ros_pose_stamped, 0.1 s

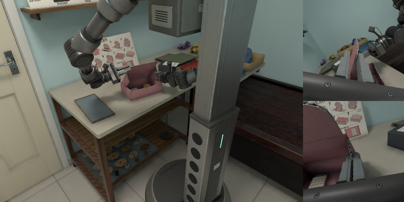R 435 -94 124, 99 -8 -14, -8 -100 1, 2. L 438 115 211, -17 -98 14, -77 4 -64, 16. Base. Camera -575 685 676, 69 -50 -52, -60 -80 -3
right_pose: {position: {x: 0.4345, y: -0.0943, z: 0.1243}, orientation: {x: 0.754, y: -0.028, z: 0.655, w: 0.030}}
right_gripper: {position: 0.0024}
left_pose: {position: {x: 0.4383, y: 0.1145, z: 0.2112}, orientation: {x: 0.225, y: -0.616, z: 0.655, w: 0.376}}
left_gripper: {position: 0.0158}
base: {forward: 0.0000, left: 0.0000, turn_left: 0.000}

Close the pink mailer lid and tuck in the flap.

right_pose: {position: {x: 0.4343, y: -0.0942, z: 0.1227}, orientation: {x: 0.757, y: -0.029, z: 0.652, w: 0.028}}
right_gripper: {position: 0.0045}
left_pose: {position: {x: 0.4399, y: 0.1127, z: 0.2101}, orientation: {x: 0.217, y: -0.619, z: 0.652, w: 0.379}}
left_gripper: {position: 0.0209}
